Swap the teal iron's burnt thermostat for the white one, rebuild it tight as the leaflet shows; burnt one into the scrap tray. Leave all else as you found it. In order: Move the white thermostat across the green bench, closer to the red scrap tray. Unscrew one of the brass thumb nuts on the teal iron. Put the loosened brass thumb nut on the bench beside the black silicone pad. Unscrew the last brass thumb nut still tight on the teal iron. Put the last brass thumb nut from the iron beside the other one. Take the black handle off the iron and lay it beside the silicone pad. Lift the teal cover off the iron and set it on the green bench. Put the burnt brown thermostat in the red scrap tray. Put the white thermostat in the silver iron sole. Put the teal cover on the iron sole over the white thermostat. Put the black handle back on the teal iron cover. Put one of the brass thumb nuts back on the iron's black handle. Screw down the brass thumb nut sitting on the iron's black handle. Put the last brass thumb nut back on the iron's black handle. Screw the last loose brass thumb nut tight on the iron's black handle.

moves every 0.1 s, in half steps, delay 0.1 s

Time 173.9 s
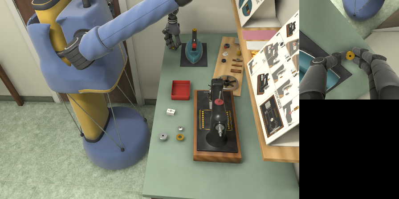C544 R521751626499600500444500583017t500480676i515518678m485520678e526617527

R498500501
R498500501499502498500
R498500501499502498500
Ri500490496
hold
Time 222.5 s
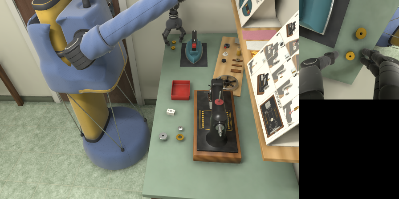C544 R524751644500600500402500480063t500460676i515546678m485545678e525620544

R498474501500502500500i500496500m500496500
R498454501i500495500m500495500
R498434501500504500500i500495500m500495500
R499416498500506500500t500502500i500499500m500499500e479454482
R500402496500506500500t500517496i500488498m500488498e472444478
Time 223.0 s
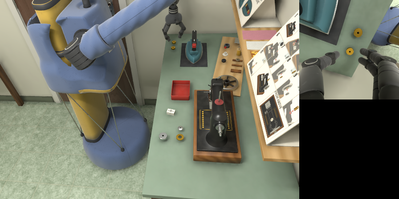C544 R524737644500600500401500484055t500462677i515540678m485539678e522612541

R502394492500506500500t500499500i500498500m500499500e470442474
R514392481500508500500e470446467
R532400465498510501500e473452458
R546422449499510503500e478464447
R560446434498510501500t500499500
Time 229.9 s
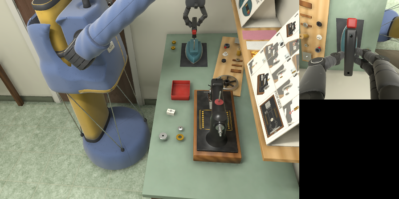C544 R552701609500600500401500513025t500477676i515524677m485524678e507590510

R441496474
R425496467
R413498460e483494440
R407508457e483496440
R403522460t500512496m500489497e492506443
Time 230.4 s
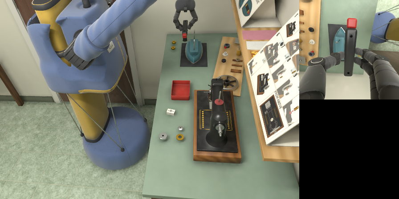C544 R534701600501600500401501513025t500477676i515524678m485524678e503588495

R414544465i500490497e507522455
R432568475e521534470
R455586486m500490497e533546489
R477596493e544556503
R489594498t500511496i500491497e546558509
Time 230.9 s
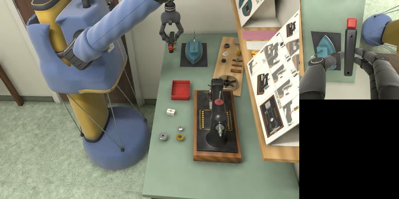C544 R516718592500600500401500513025t500477676i515524678m485524678e509597490

R493580500m500491497e540550510
R496566500t500510496e531542508
R498550501
R498536501
R497524502t500512496m500490497
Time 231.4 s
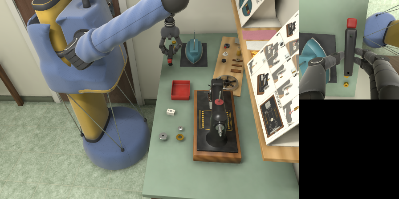C544 R515738592499600500401500513025t500476676i515524678m485524678e517608493

R498514501
R499506503t500514495i500489496m500489496
R499502503
R498500501
R498500501i500489497
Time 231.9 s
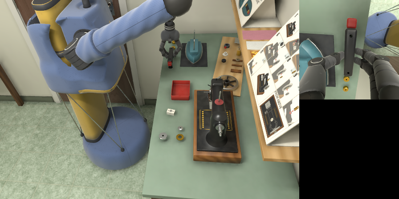C544 R515741592500600500401500513025t500477676i515524677m485524677e518610493

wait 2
Rt500507498i500494499m500494499
Rt500499500i500499500m500499500
Rt500499500i500501500m500501500
Rt500498500i500503500m500503500
Rt500497500i500504500m500504500
Rt500491500i500508500m500508500
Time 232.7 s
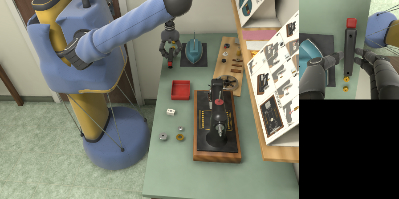C544 R515741591500600500401500513031t500473676i515527678m485527678e519610493

Rt500483500i500516500m500516500
Rt500483500i500517500m500517500
Rt500488500
hold
hold
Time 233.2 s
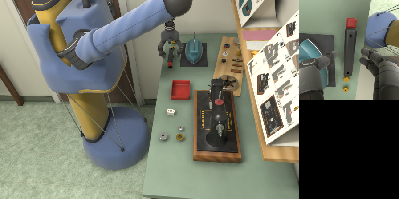C544 R515741592500600500401500513069t500454676i515545678m485545678e519610493

hold
hold
R498496501
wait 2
R499488503
R499472503
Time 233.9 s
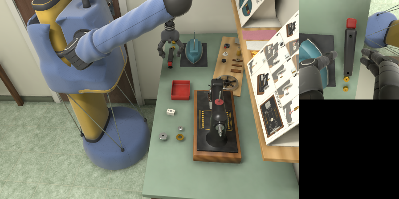C544 R515740591500600500401500513069t500453676i515545678m485545678e518609493

R498452501
R497438499e470460483
R505422504e464452485
R517408513e463452490
R538412523e472460504
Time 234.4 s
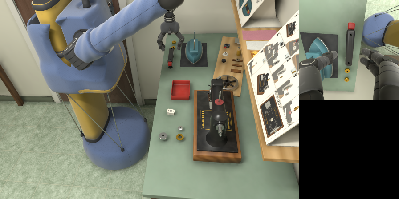C544 R517722592500600500401500513069t500453676i515545678m485545678e510598490

R565428535e484470524
R584454544e500484540
R593478545e512500552
R589492543e517508553
R578498538e517510549
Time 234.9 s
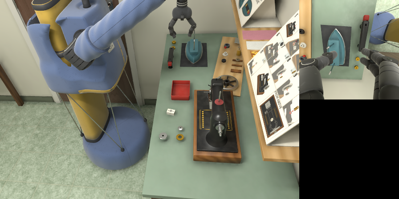C544 R538711602499600500401499513069t500453676i515545678m485545678e510595501

R565502532e515510543
R553506528e515512535
R540512522e514514526
R530522517
R519526512
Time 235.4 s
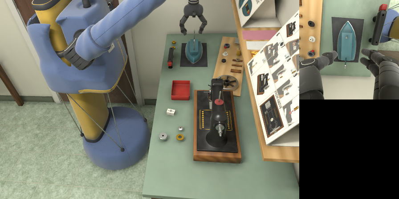C544 R552714609499600500401499513069t500453676i515545678m485545678e513597510

R510522508
R502516503
R498510501
R498506501
R499504503
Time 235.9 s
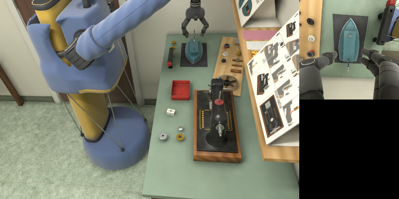C544 R554719609500600500401500513069t500453676i515545678m485545678e515600511

hold
hold
hold
R498514501
R498532501
R498550501
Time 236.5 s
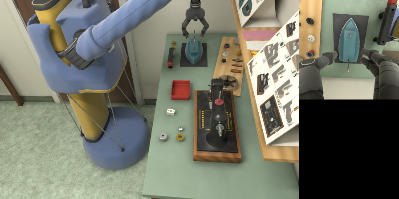C544 R554721609500600500401500513069t500453676i515545678m485545678e517603511

R498556501500502500500
R500554500e519530504
R500544500
R497530502
R497520502
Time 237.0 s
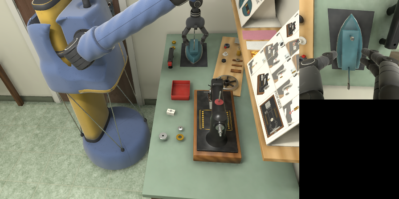C544 R554735609499600500401499514069t500453676i515545678m485545678e522610512

R498512501
R498508501
R498504501
R497502502
hold
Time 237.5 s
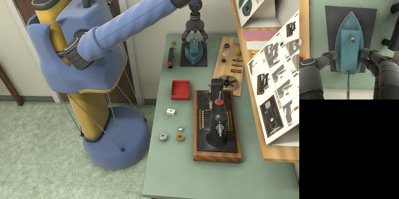C544 R554738609500600500401500514069t500453676i515545678m485545678e522611512

hold
hold
Rt500508500i500492500m500492500
Rt500512500i500488500m500488500
Rt500511500i500489500m500489500
Rt500510498i500492499m500492499
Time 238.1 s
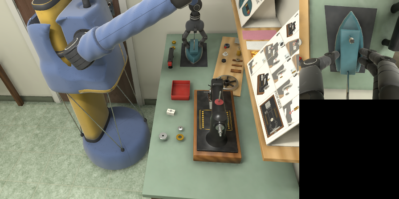C544 R554738609500600500401500514050t500463676i515536678m485536678e522611512

Rt500523493i500483496m500483496
R498498501t500530490i500478494m500478494
Rt500527491i500479494
Rt500527491i500479494m500478494
R498490501t500525492i500480495m500480495
R498480501t500523493i500482495m500481495
R498462501t500522494i500482496m500482496
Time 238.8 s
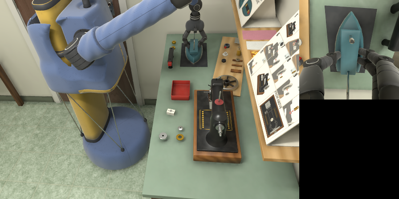C544 R554737609499600500401499514046t500466676i515534678m485534678e522611512

R499448503t500521494i500483496m500483496
R499430503
R500418504t500519494i500484496m500484496e473456498
R500412504t500518495i500485496m500485496e469452500
R499410503t500517495i500486496e468454501
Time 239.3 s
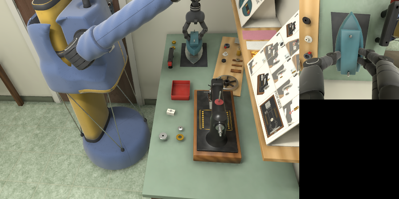C544 R554720609500600500401500514046t500465676i515534678m485534678e516600511

R499416503i500486497m500486497e469460500
R499428503e475468502
R498444501i500487497e482476502
R498458501t500516496e487482501
R498470501e491488501
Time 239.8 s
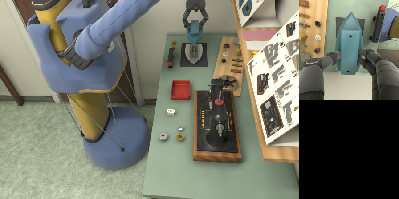C544 R554703609500600500401500514047t500465676i515534678m485534678e509592511

R498478501e494492502
R498486501e496496500
Rt500516496i500488497m500487497
Rt500515496m500488497
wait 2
R495496484500508500500
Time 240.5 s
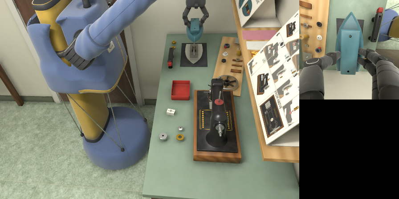C544 R554701609500600500401500514047t500465676i515534678m485534678e508591511

R492496465500516500500
R488496444500526500500
R487496430500534500500
R486494414500540500500e485502420
R484494404498546501500e462478422
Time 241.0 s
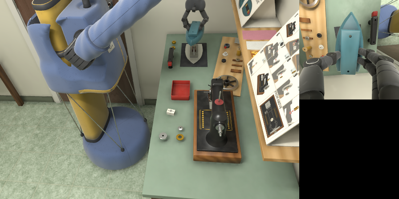C544 R552701595500600501407500535047t500465676i515534678m485534678e506592494

R481494399498550501500e457480418
R482496398498552501500e467502410
R485508398498556501500e478522405
R486526400498562501500e485534405
R487552416498566501500e498546418
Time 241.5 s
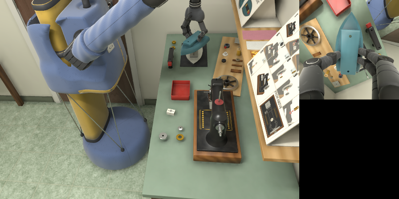C544 R548703567500600501435500576047t500465676i515534678m485534678e498594469

R488576436498568501500e514560437
R492592465498562501500e529566460
R495596484498556501500e537566476
R498586497500546500500e537562488
R498576501499538498500e533556493
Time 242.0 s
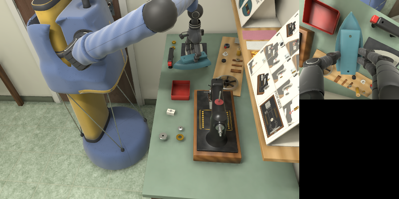C544 R546726555499600500487500599047t500465676i515534678m485534678e505610459

R498558501499530498500e526546496
R497544502500524500500e519534500
R497528502500516500500
R498516504500510500500
R498508504500506500500
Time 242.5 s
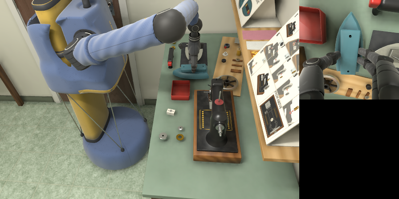C544 R546740555500600500510500599047t500465676i515534678m485534678e510618459

R499504503
hold
R499498503500502500500
hold
hold
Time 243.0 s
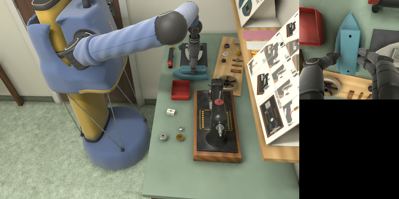C544 R546742555499600500513500599047t500465676i515534678m485534678e511619459

hold
R498498501t500511497i500491498m500491498
Rt500504499i500497499m500497499
R498496501t500499500i500501500m500501500
Rt500498500i500502500m500502500
Rt500497500i500503500m500503500
Rt500496500i500504500m500504500
Rt500491500i500509500m500509500
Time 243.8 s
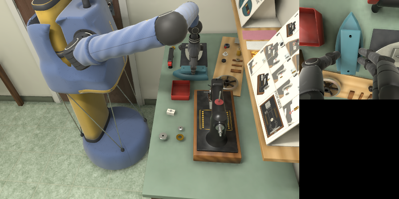C544 R546742555499600500513500599054t500461676i515538678m485538678e511619459

Rt500492500
Rm500505500
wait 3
R499496503
hold
R498494501499498498500
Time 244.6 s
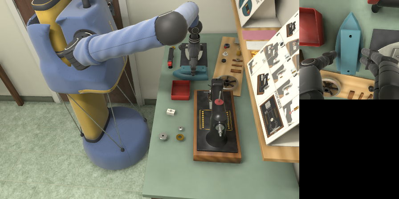C544 R546742555499600500513500599069t500454676i515545678m485545678e511619459

R498480501499490498500
R499464503500482500500
R502446506500470500500
R501432513500458500500e478454509
R504420528500442500500e478442526
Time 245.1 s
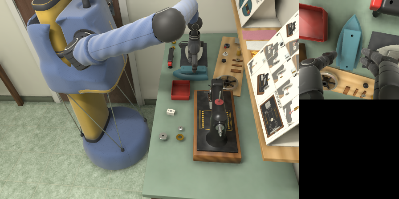C544 R546733555500600500495500600069t500454676i515545678m485545678e507612460

R506418546500430500500e485442543
R508432573500424500500e499450565
R510452593500424500500e510460583
R512472604500430500500e520472594
R513484606500436500500e523482597
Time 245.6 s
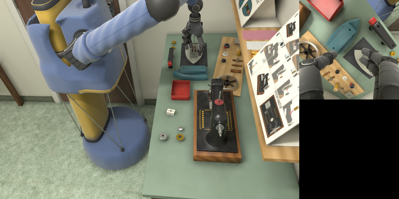C544 R549716573500600500435500576069t500454676i515545678m485545678e507598479

R513494606500442500500e525488595
R512498604502444499500e522492595
R513500591502450499500
R510500576502458499500
R507508564502466499500
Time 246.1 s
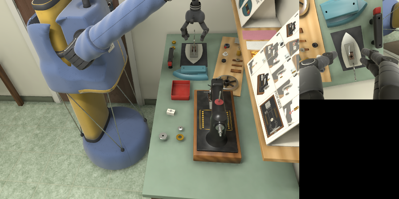C544 R552716599499600500406499534069t500454676i515545678m485545678e511595504

R505518553501472497500
R505528537501480497500
R501532523502488499500
R498528511500494500500
R498518504
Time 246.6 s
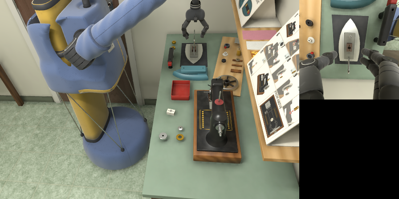C544 R554722609500600500401500514069t500454676i515545678m485545678e515599513

R499512503
R498508501
R498504501
R498502501
hold
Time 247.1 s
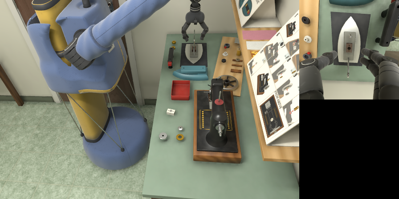C544 R554725609500600500401500514069t500454676i515545678m485545678e516600513

hold
hold
R498514501t500508500i500492500m500492500e504508500
R500530500t500504500i500497500m500497500e511518502
R500546500t500518497i500486498m500486498e518528503
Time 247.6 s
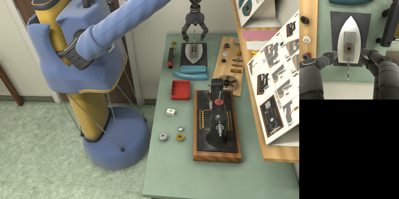C544 R554729609500600500401500514060t500458676i515541678m485541678e517602513

R499552503t500505500i500495500m500495500e523532502
R497550502t500504500i500495500m500495500e521532503
R498540501t500506499i500494499m500494499e517528501
R498528504t500521494i500484496m500484496e512520500
R498518504t500503500i500497500m500497500
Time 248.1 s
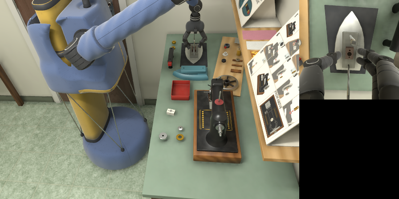C544 R554741609500600500401500514032t500474674i515529676m485528676e521609515

R499510503t500491503i500505502m500505502
R498506501
R498504501
hold
hold
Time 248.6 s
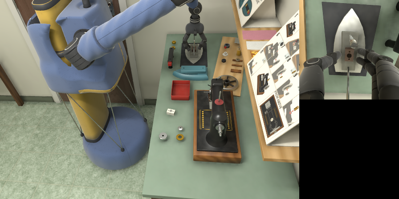C544 R554743609500600500401500514046t500465677i515533678m485533678e522610515

hold
Rt500509500i500491500m500491500
Rt500512500i500488500m500488500
Rt500505500i500497500m500497500
Rt500511497i500491498m500491498
Rt500504500i500496500m500496500
Rt500511497i500491498m500492498
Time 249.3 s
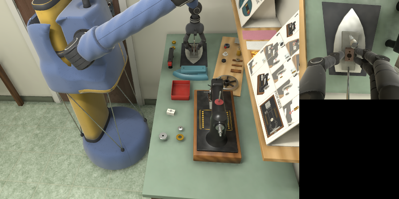C544 R554743609500600500401500514023t500477676i515523678m485523678e522610515

Rt500521491i500484494m500484494
Rt500526488i500481492m500480492
Rt500520491i500484494m500484494
hold
R498492501t500518493i500485495
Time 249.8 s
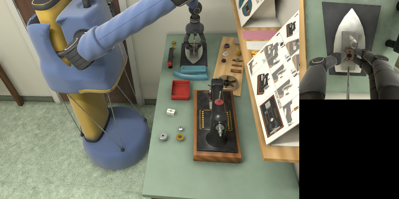C544 R554743609500600500401500514020t500479676i515522677m485522678e522610515

R498484501t500517493i500486495m500485495
R498472501m500486495
R498460501t500516494i500487496
R499458503m500486496
R499464503
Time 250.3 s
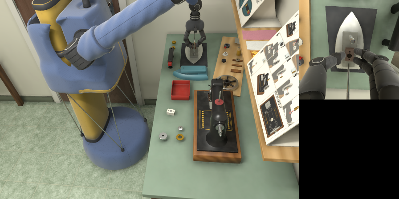C544 R554736609500600500401500514020t500479676i515522678m485522678e519606514

R498474501t500515494m500487496
R498482501i500488496
R498490501t500514495m500488496
Ri500489496
Rt500513495m500489496
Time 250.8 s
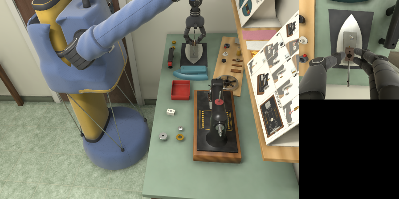C544 R554732609500600500401500514021t500479676i515522678m485522678e518604513

hold
Ri500490497
R498488501500504500500e497494499
R498472501500508500500e491488496
R498454501500514500500e486482492
R498436501500518500500e482476490
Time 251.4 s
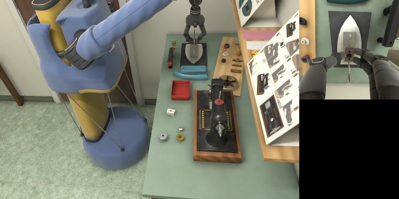C544 R554727609500600500402500520021t500479676i515522678m485522678e516601513

R498422494500524500500e478470483
R494420483500530500500e477470475
R486430466500534500500e477474460
R479452445498534501500e480484442
R472474426498534501500e481494425
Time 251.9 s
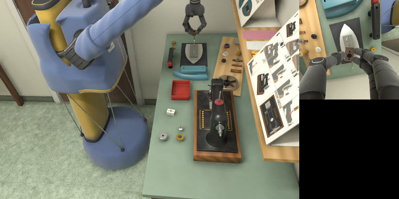C544 R551709601500600500411500546021t500479676i515522678m485522678e509593503

R467488410500534500500e478500410
R464494402500532500500
R466494401498532501500
R466494401499534503500
R464496402499534503500e463508405
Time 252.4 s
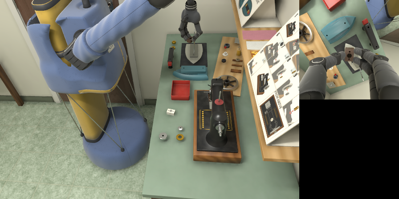C544 R543707575501600501430500571021t500479676i515522678m485522678e502595475

R463498398498534501500t500512496e457508406
R465498399498532501500e454510409
R465500399498534501500e439496415
R464500402498534501500e427480426
R462502403498534501500e430494424
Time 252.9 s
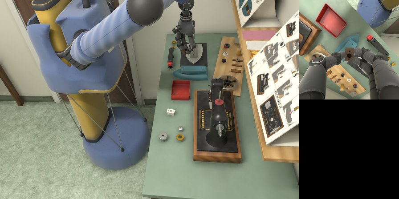C544 R533707547501600501455500590021t500478676i515522678m485521678e486594451

R464508402498536501500i500491497m500490497e440518417
R468526404499540503500t500512496m500491497e450534418
R471546414499542503500
R477560434498540501500t500511496
R484566460497536499500
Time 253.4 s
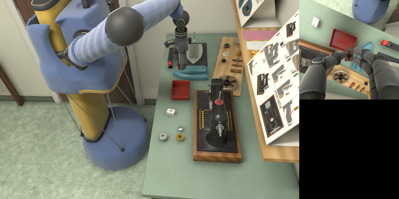C544 R525717523500600501491499600021t500478676i515522678m485522678e474603430

R490562480497530499500e513538480
R496552493498522501500e517530489
R497538499498514501500e516524492
R498526501500508500500e511520495
R499514503499506498500
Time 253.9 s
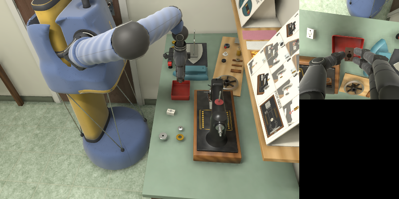C544 R524730520500600500509500600021t500478676i515522678m485522678e478610428

R499508503
R499506506500502500500
R499504503
hold
hold
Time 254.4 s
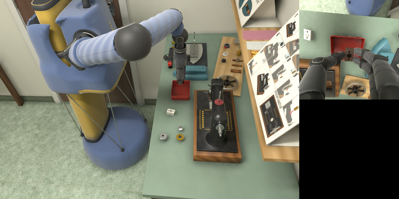C544 R524732520500600500511500599021t500478676i515522678m485522678e480611428

hold
R498498504
hold
R499508498500502500500
R500516493500504500500
R499522491
R498524494499502498500
